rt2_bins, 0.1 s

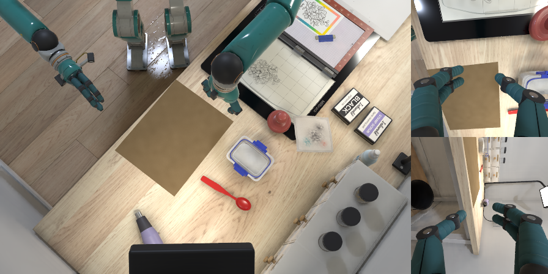R 568 -150 792, 79 60 -13, 10 8 99, 45, tips 0 -32 145, 12 30 146, -12 30 146. L 602 198 843, -6 3 -100, 79 62 -3, 54, tips 0 36 145, 12 -35 147, -12 -35 147. Camera 1041 71 1995, -28 6 -96, 8 100 4

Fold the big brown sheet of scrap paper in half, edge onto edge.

0 128 128 128 128 128 128 164 128 128 128 128 128 128 128 128 128 129 128 117 128 128 128 144 128 128 128 128 128 128 128 128 128
